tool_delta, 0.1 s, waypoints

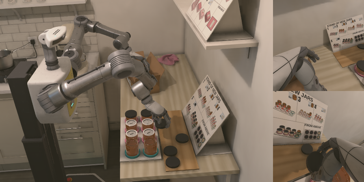R 84 980 1324, 9 99 10, 76 0 -65, 65, tips 12 12 134, 26 93 135, 7 93 135, -11 47 60. L -28 873 1752, 4 94 -34, -99 0 -12, 94, tips 10 4 133, 26 -106 135, 7 -106 135, -11 -44 71. Base. Camera 1101, -3 50 86, 100 5 0

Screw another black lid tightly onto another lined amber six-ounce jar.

R502405499500508500486t503539491i498479498m500481496r500499500 L499499500500500500501t499500500i500500500r500500500 B500500500
